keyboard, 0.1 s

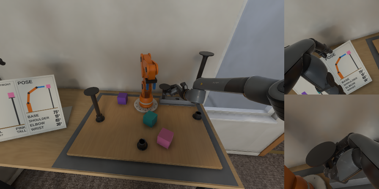R 153 444 633, -81 50 31, 35 0 94, 18, tips 17 28 123, 25 63 125, 6 62 124, -13 41 64. L -538 165 373, 17 99 4, 25 0 -97, 96, tips 17 13 122, 29 -106 123, 6 -107 125, -13 -40 67. Base. Head 1 36. Camera 529, 0 59 81, 100 0 0

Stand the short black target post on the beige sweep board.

R> r9 x15
